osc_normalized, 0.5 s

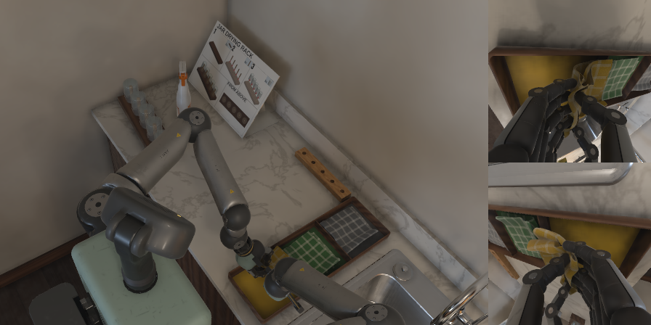R 465 -42 983, 37 24 -90, -92 -5 -40, 2, tips 0 -7 146, 23 -1 146, 0 13 149, -23 3 146. L 454 40 977, 40 -19 -90, 92 5 40, 3, tips 0 17 144, 23 2 145, 0 -4 147, -23 3 145. Base. Camera -87 -444 2320, 42 49 -76, 81 -58 8

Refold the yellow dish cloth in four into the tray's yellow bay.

[-0.151, -0.004, -0.099, 0.005, -0.096, 0.002, 1.00, 0.000, 0.000, 0.000, 0.000, 0.000, 0.000, 0.000, 0.000, 0.000, 0.000, 0.000, 0.000, -0.147, -0.002, -0.097, 0.009, -0.097, -0.002, 1.00, 0.000, 0.000, 0.000, 0.000, 0.000, 0.000, 0.000, 0.000, 0.000, 0.000, 0.000, 0.000, 0.000, 0.000, 0.000]
